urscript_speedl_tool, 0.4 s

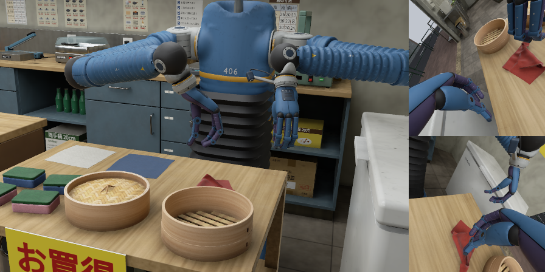R -8 344 1062, -11 99 -2, 99 11 11, 24, tips 15 23 144, 23 61 142, 6 62 142, -10 62 137. L 219 351 1108, -2 99 17, -5 -17 98, 32, tips 15 -18 144, 23 -64 142, 6 -65 142, -11 -66 138. Camera 1229, 1 30 96, 100 -3 0

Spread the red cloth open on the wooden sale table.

speedl(in_tool([-0.023, 0.111, 0.114, 0.15, -0.11, -0.68]), a=5) # right
rq_move(213) # right
set_thumb([-0.002, 0.005, 0.002]) # right
set_index([0.000, -0.004, 0.000]) # right
set_middle([0.000, -0.006, 0.000]) # right
set_ring([0.000, -0.004, 0.000]) # right
speedl(in_tool([-0.002, 0.001, 0.000, 0.00, -0.01, -0.03]), a=5) # left
rq_move(186) # left
set_thumb([0.000, 0.000, 0.000]) # left
set_index([0.000, 0.000, 0.000]) # left
set_middle([0.000, 0.000, 0.000]) # left
set_ring([0.000, 0.000, 0.000]) # left
